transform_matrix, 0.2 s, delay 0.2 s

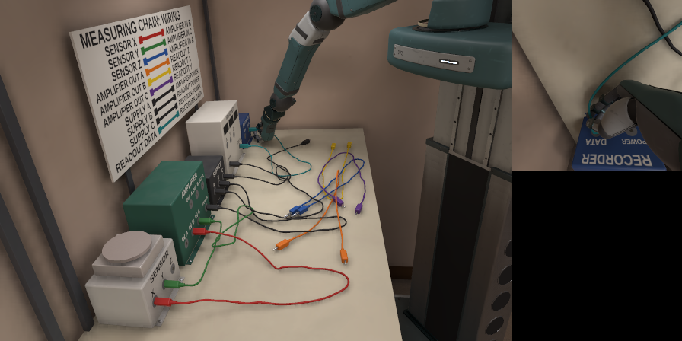R 247 -707 44, 15 -97 -19, 13 21 -97, 2, tips 16 40 123, 23 53 125, 4 60 124. Base. Camera 711 652 567, -27 -86 -44, -93 35 -9
matrix: -0.981 0.128 0.147 0.247 -0.118 0.211 -0.970 -0.707 -0.155 -0.969 -0.192 0.044; gripper: 0.002; thumb: 0.016 0.040 0.123; index: 0.023 0.053 0.125; middle: 0.004 0.060 0.124
base: 0.000 0.000 0.000

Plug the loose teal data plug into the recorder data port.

matrix: -0.980 0.126 0.153 0.258 -0.125 0.209 -0.970 -0.716 -0.155 -0.970 -0.190 0.046; gripper: 0.000; thumb: 0.020 0.072 0.105; index: 0.019 0.034 0.116; middle: 0.005 0.041 0.115
